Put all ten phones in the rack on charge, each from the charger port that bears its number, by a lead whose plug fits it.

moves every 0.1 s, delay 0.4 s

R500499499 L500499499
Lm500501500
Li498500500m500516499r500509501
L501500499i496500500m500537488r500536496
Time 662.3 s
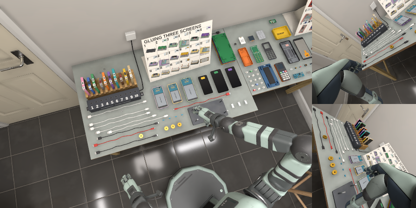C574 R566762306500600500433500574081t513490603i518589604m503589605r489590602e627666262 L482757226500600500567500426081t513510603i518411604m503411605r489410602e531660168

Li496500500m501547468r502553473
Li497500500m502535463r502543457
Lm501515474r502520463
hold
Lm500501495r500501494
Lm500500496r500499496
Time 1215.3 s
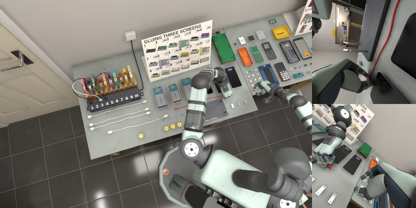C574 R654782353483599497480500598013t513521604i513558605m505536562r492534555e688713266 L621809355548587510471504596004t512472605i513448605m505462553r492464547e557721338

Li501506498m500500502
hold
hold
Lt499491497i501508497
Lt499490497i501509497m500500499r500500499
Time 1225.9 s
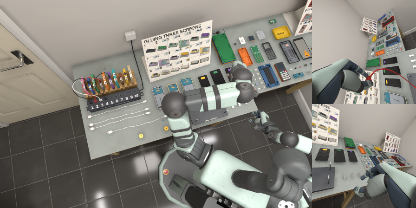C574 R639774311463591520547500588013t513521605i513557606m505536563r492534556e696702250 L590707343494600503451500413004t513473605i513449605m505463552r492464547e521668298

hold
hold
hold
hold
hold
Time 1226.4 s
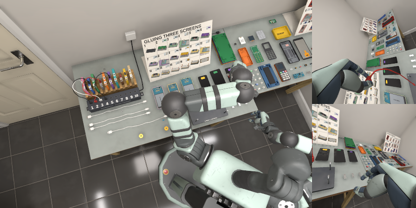C574 R639774311463591520547500588013t513521605i513557606m505536563r492534556e696702250 L590707343494600503451500413004t512473605i513449605m505463552r492464547e521668298

hold
hold
hold
hold
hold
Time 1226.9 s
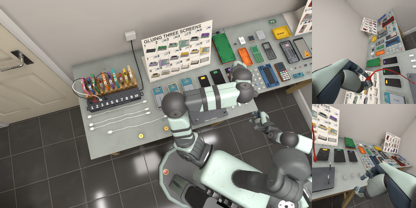C574 R639774311463591520547500588013t513521605i513557606m505536563r492534556e696702250 L590707343494600503451500413004t512472605i513449605m505463552r492464547e521668298

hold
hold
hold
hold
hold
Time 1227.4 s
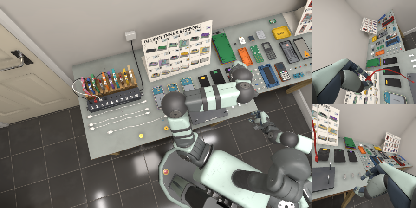C574 R639774311463591520547500588013t513521605i513557606m505536563r492534556e696702250 L590707343494600503451500413004t512472605i513449605m505463552r492464547e521668298

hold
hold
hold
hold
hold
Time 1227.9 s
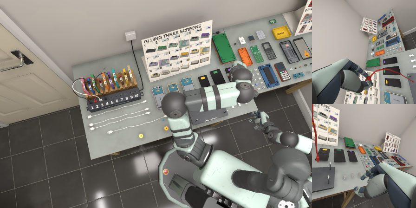C574 R639774311463591520547500588013t513521605i513557606m505536563r492534556e696702250 L590707343494600503451500413004t512472605i513449605m505463552r492464547e521668298

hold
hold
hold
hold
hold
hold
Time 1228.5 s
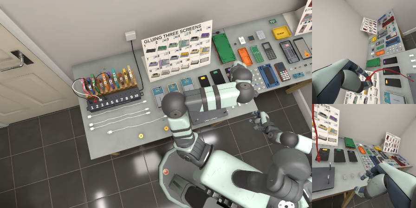C574 R639774311463591520547500588013t513521605i513557606m505536563r492534556e696702250 L590707343494600503451500413004t512472605i513449605m505463552r492464547e521668298

B499503505
B497509515
B493517527
B490524539
L493500500 B488530549
B485535558
B482540567
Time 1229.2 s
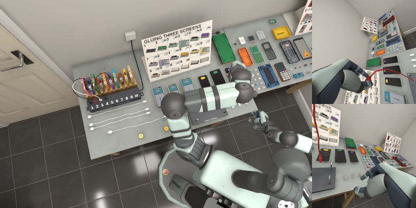C574 R637775312462591519546500589013t513521605i513557606m505536563r492534556e694702253 L588707343493600503453500412004t512472605i513449605m505463552r492464547e518668297

B481543574
B480546579
B478548581
B477549582
R499499498 B478549582
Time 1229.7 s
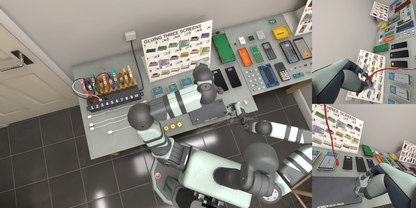C574 R597775323459591511526500596013t513521605i513557606m505536563r492534556e662702279 L542707343493600502472500404004t512472605i513449605m505463552r492464547e480668280

B479547580
B480544575
B482541569
B484537561
B487532553
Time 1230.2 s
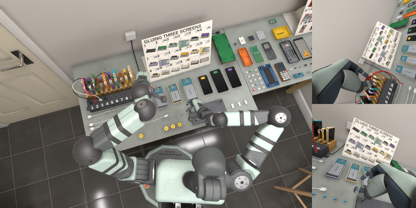C574 R546774323458591500500500600013t513521605i513557606m505536563r492534556e625702297 L488707328493600500498500400004t512472605i513449605m505463552r492464547e448668255

B490525542
B493518531
B495511519
L504499501
hold
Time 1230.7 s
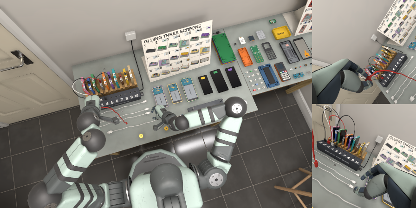C574 R501774312459591490476500597013t513521605i513557606m505536563r492534556e585702305 L443707303494600499522500402004t512472605i513449605m505463552r492464547e422668223

hold
hold
hold
hold
hold
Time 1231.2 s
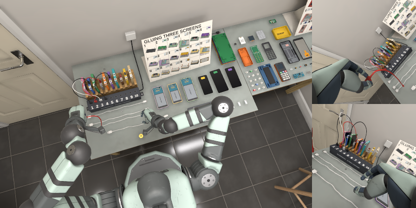C574 R490775308460591487471500596013t513521605i513557606m505536563r492534556e574702306 L434707295493600498528500404004t512472605i513449605m505463552r492464547e417668214

hold
hold
hold
hold
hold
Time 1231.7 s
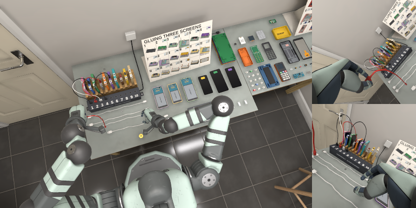C574 R490774308460591488471500596013t513521605i513557606m505536563r492534556e574702306 L434707295493600498528500404004t512472605i513449605m505463552r492464547e417668214

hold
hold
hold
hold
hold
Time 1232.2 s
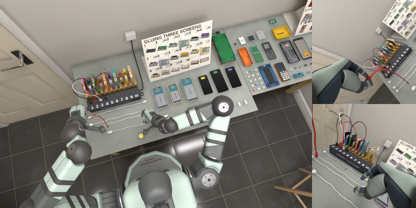C574 R490774308460591488471500596013t513521605i513557606m505536563r492534556e574702306 L434707295493600498528500404004t512472605i513449605m505463552r492464547e417668214

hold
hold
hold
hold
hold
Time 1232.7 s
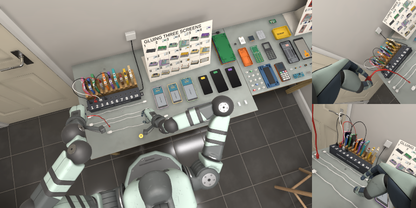C574 R490774308460591488471500596013t513521605i513557606m505536563r492534556e574702306 L434707295493600498528500404004t512472605i513449605m505463552r492464547e417668214

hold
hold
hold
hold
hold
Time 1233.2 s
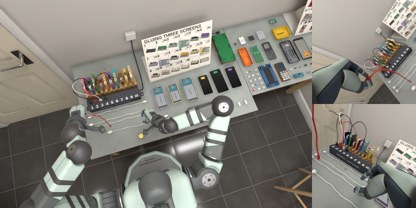C574 R490774308460591488471500596013t513521605i513557606m505536563r492534556e574702306 L434707295493600498528500404004t512472605i513449605m505463552r492464547e417668214

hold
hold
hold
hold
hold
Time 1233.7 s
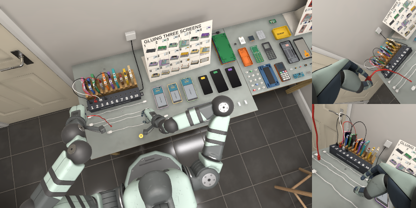C574 R490774308460591488471500596013t513521605i513557606m505536563r492534556e574702306 L434707295493600498528500404004t512472605i513449605m505463552r492464547e417668214

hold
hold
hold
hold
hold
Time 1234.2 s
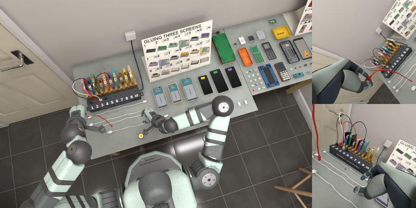C574 R490774308460591488471500596013t513521605i513557606m505536563r492534556e574702306 L434707295493600498528500404004t512472605i513449605m505463552r492464547e417668214

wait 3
R500501499 L502500499
R500502500500500501500t500501500i500499500 L504502500
R500504501 L507504502
R500505501500500502500 L508505503
R499506501 L509506504
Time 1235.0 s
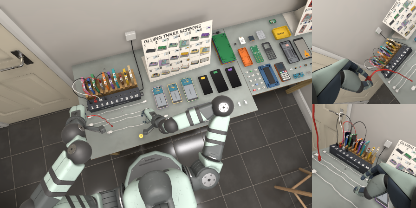C574 R490774308460591488471500596013t513521605i513557606m505536563r492534556e574702306 L434707295493600498528500404004t512472605i513449605m505463552r492464547e417668214

R498507501499500502500 L509507504
R498507502499501502500 L510507504
R498507501500501502500 L510507504
R498507501500500502500 L511507503
R498507501500500502500 L511507503
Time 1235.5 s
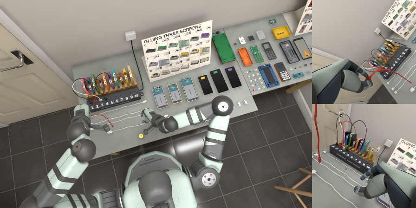C574 R489778309458590487470500596012t513522605i513557606m505536563r492534556e575706307 L438710298493600498528500404004t512472605i513449605m505463552r492464547e418667217

R499507501499500502500 L511508503
R498506501500500502500 L510509503
R498506501500500502500 L510509503
R497506501500500502500 L510508504
R498507501 L510508504
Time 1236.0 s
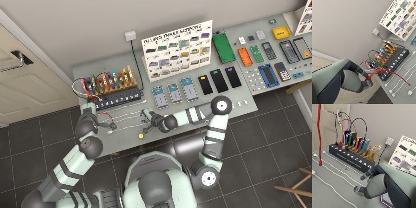C574 R488781310455588487471500596012t513522605i513557606m505536563r492534556e576710308 L442713300493600498528500404004t512472605i513449605m505463552r492464547e420667220

R499507501499500501500 L510508504
R498507501499500501500 L510508503
R498507501500500502500 L509508503
R497506501500500502500 L508510502
R497506500 L507510501
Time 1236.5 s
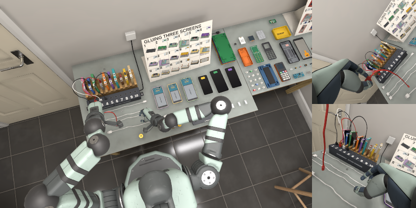C574 R487785311452587486471499596012t513522605i513557606m505536563r492534556e577714309 L447718302493600498528500404004t512472605i513449605m505463552r492464547e422667223

R497506500500500501500 L505510500
R498506500500500501500 L504509500
R498504500 L502508499
R499502500500500501500 L502505499
L501503499
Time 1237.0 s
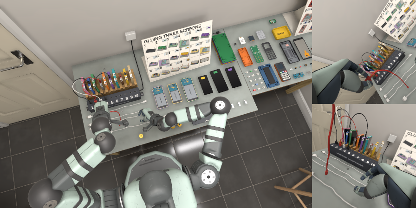C574 R485789312450585485471500596012t513522605i513557606m505536563r492534556e577719310 L452724304493600498528500404004t512472605i513449605m505463552r492464547e424667228

hold
hold
R500500498
hold
hold
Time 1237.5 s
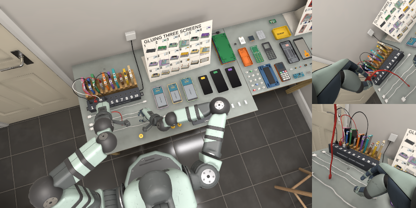C574 R485790312449585485471500596012t513522605i513557606m505536563r492534556e578721310 L452727304493600498528500404004t512472605i513449605m505463552r492464547e424667229

hold
hold
hold
hold
hold
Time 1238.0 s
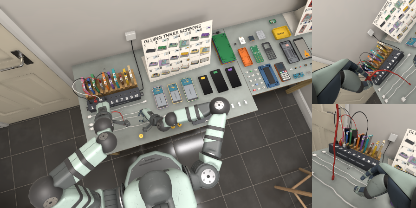C574 R485790312449585485471500596012t513522605i513557606m505536563r492534556e578721310 L452727304493600498528500404004t512472605i513449605m505463552r492464547e424667229

hold
hold
hold
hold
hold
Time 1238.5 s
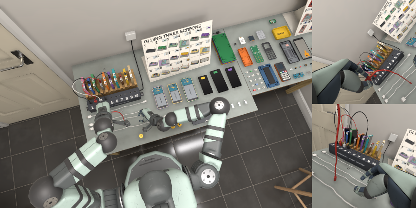C574 R485790312449585485471500596012t513522605i513557606m505536563r492534556e578721310 L452727304493600498528500404004t512472605i513449605m505463552r492464547e424667229

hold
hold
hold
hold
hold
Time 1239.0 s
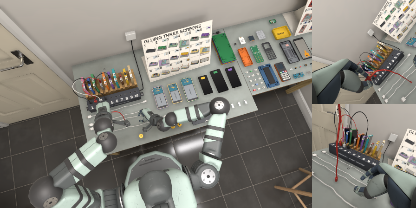C574 R485790312449585485471500596012t513522605i513557606m505536563r492534556e578721310 L452727304493600498528500404004t512472605i513449605m505463552r492464547e424667229

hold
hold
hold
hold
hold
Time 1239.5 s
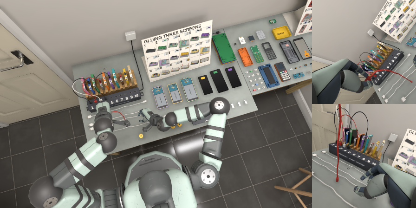C574 R485790312449585485471500596012t513522605i513557606m505536563r492534556e578721310 L452727304493600498528500404004t512472605i513449605m505463552r492464547e424667229

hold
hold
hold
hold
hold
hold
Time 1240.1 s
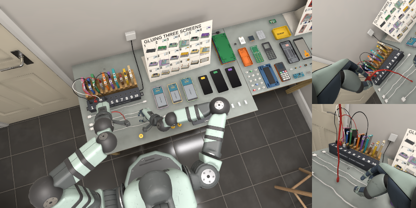C574 R485790312449585485471500596012t513522605i513557606m505536563r492534556e578721310 L452727304493600498528500404004t512472605i513449605m505463552r492464547e424667229

L500501499t500491497
L500502499
L500504498
L500505499
L501505499
L503504500
L505503500
L507502501
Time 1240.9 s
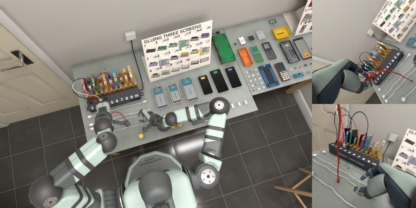C574 R485790312449585485471500596012t513522605i513557606m505536563r492534556e578721310 L452728304493600498528500404004t511472604i513449605m505463552r492464547e423667229

L509502501
L509502501
L507502501
L505502501
L501503499
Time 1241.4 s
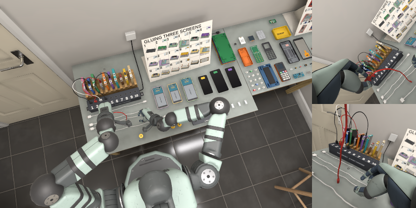C574 R485790312449585485471500596012t513522605i513557606m505536563r492534556e578721310 L455730305493600498528500404004t511472604i513449605m505463552r492464547e425667231

L498504498
L495505497t502490497
L494505497
L494504497e493504503
L494503497
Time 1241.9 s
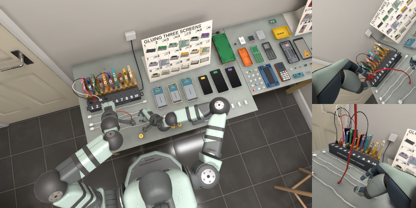C574 R485790312449585485471500596012t513522605i513557606m505536563r492534556e578721310 L457732306493600498528500404004t511472604i513449605m505463552r492464547e426667233

L494503497
L493502497
L494501497
L494500497
L496500497
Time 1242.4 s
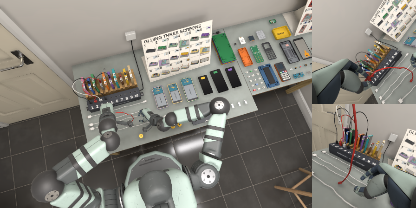C574 R485790312449585485471500596012t513522605i513557606m505536563r492534556e578721310 L454734305493600498528500404004t511472604i513449605m505463552r492464547e423669233

L497500498
hold
hold
hold
R500502499 L500499498
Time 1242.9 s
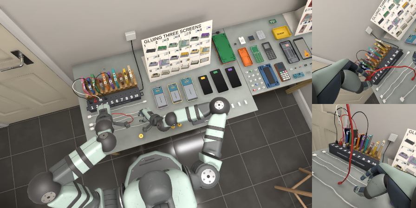C574 R485790312449585485471500596012t513522605i513557606m505536563r492534556e578721310 L451735304493600498528500404004t511472604i513449605m505463552r492464547e421669232

R500506499t500501500i500499500
R499510498501501501500e500514502
R498511498 Lt503491497
R497513497502502501500
R496514497502502501500i500499500
R494514497502501502500
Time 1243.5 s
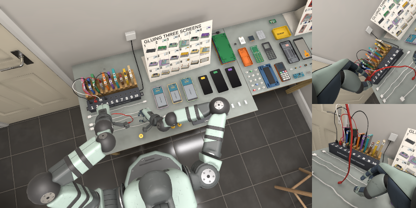C574 R485792312449585485471499596011t513523605i513556606m505536563r492534556e578724311 L451735304493600498528500404004t511472604i513449605m505463552r492464547e421669231

R494512498502501502500t500501500
R494510497502502502500
R494509496502502501500i500499500
R493508496502501501500
R492506496502501501500i500499500
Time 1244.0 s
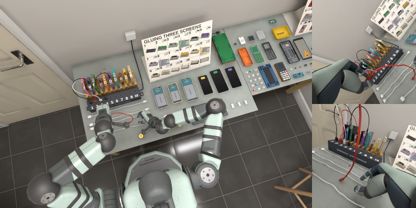C574 R483799311447584489473496596010t513523605i513556606m505536563r492534556e576730311 L451735304493600498528500404004t513473604i513449605m505463552r492464547e421670231

R491505496502501501500 Lt500491498
R490503496501501501500t500501500i500498500
R489503496501501501500e490509501
R488501496
R488501496t499501500
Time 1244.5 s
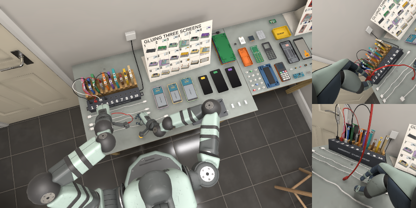C574 R479804310445583493476492597009t513524605i513555606m505536563r492534556e570736312 L451735304493600498528500404004t513473604i513449605m505463552r492464547e421670231

R489499497
R492497498
R495496498
hold
hold
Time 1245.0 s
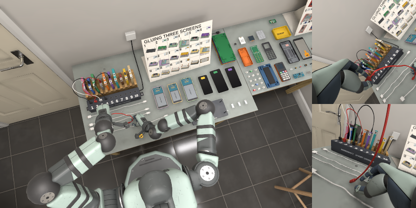C574 R473805308444583495477491597007t513525605i513553606m505536563r492534556e566739312 L451735304493600498528500404004t512473605i513449605m505463552r492464547e421669231

hold
hold
hold
R500499499
hold
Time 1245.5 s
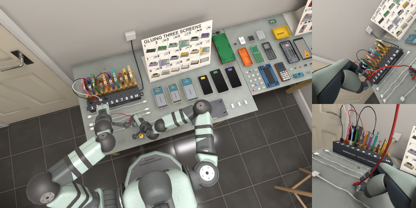C574 R471804308444583495477491597006t512526605i513553606m505536563r492534556e563739313 L451735304493600498528500404004t512473605i513449605m505463552r492464547e421669231

hold
R500499499
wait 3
Rt500505500i500495500
Rt500505499i500495499m500500499
R500499499t501506498i501494498m500500498r500500498
Rt500501500i500499500m500501500r500499500
Rt500503499i500497499m500500499r500500499
Rm500500498r500500498
hold
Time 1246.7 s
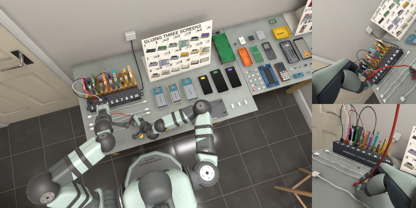C574 R471804308444583495477491597000t513531604i514548605m505536562r492534555e563739313 L451735304493600498528500404004t512473605i513449605m505463552r492464547e421669231

Rm500500497r500500498
Rr500501498
hold
Rm500500499
hold
hold
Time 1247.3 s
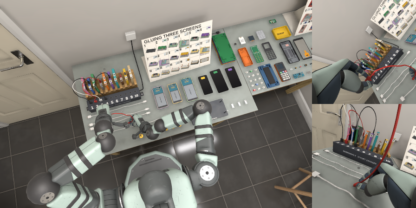C574 R471804308444583495477491597000t513532604i514546605m505537558r492535551e563739313 L451735304493600498528500404004t512473605i513449605m505463552r492464547e421669231

R501495499500499499500 L499500499501498499500
R501490499500499498500 L497500499502497498500
R501484501501499497500 L495501498503496497500
R501481503501499496500 L493501498504494496500
R501479506501498495500 L491503498504493495500
R502477508501498495500 L490505499505493494500
R502477511502498495500 L490508500505493494500
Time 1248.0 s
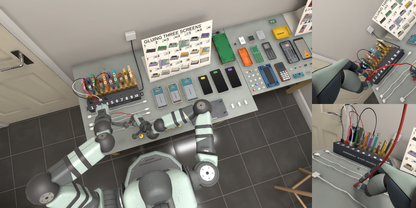C574 R471801308445584494476491597000t513532604i514546605m505537558r492535551e563738313 L450735304495600500531501405004t512473605i513449605m505463552r492464547e420669231

R502478514502498494500 L490511500505492494500
R501479517502498494500e500484499 L492514500505492495500
R501480518501498495500 L493516501505493495500
R501481519501498495500 L493517501505493494500
R500480521502498495500 L494517501505493494500
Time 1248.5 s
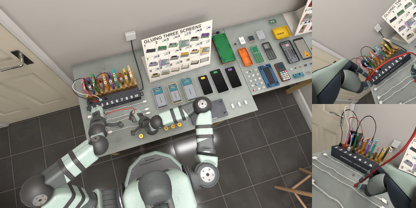C574 R472790313454589495472491595000t513532604i514546605m505537558r492535551e560727313 L445739304505599509544505410004t512473605i513449605m505463552r492464547e413673229

R499481520502498494500 L494517501505492494500
R498481520501498495500 L495517502504492494500
R496481520501499495500 L497515503504493495500
R496481520501499495500 L499515504504494495500
R496481520502498496500 L500514505505494495500
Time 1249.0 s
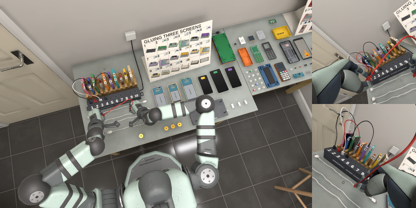C574 R472781323462592496468491594000t513532604i514546605m505537558r492535551e561721313 L441747305513598518555508417004t512473605i513449605m505463552r492464547e410678229

R497482520502498496500 L501514506505493495500
R497482520502498495500 L502514507504493495500e500508518
R496481520501498495500e489492498 L502514507504494495500
R495482520501499496500 L502514508504494495500
R494484519501499496500 L503515508504494495500
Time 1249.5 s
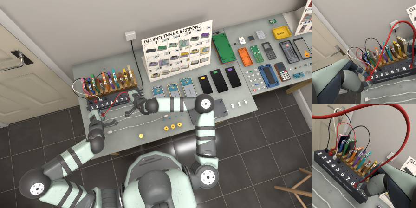C574 R470772334470595497464492593000t513532604i514546605m505537558r492535551e559714311 L440755308520594527566508425004t512473605i513449605m505463552r492464547e408681233

R494484519502498496500 L504515508505493495500
R494487520502498495500 L504516508505493495500
R494491521502498495500 L504516509504494496500
R493493523501499496500 L504517509504494496500
R491495524501499496500 L505518510504494496500
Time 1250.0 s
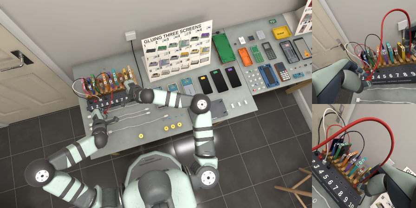C574 R467763344478598498461494592000t513532604i514546605m505537558r492535551e553709310 L441762313525590536575506434004t512473605i513449605m505463552r492464547e408685242

R490496525501499496500 L507519512504495496500
R489497524502498496500 L508519514503495496500
R489498523502498497500 L509519515503495496500
R491499520502499497500 L509518515503495496500
R492501517501499497500 L509518514503495496500
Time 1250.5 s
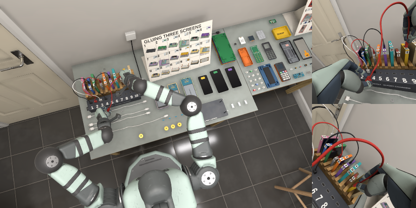C574 R463759357487599499458495590000t513532604i514546605m505537558r492535551e543706307 L443772319527585546582505443004t512473605i513449605m505463552r492464547e412690252

R493507513501499498500 L508516512503496497500
R495513509501500499500 L507513510502497498500
R498516505501500499500 L506510507502498499500
R500513502 L505507505501499499500
R501507500 L504503502
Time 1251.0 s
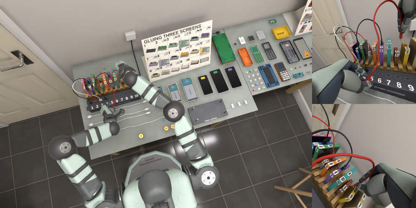C574 R457760369493600501455496589000t513532604i514546605m505537558r492535551e522710300 L447782328528580553587501451004t512473605i513449605m505463552r492464547e420699264

hold
hold
hold
hold
hold
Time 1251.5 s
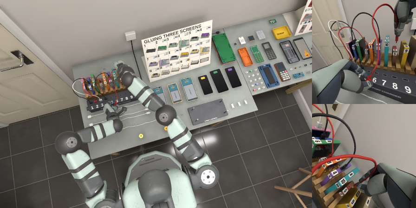C574 R456766371494600501454496589000t513532604i514546605m505537558r492535551e517715298 L449786331529579554588501453004t512473605i513449605m505463552r492464547e422702267

hold
R502501497
R502502497
R502504498500500501500
R502505498500500502500
R502506498500500502500
R503506499501500502500
R502506498501500502500
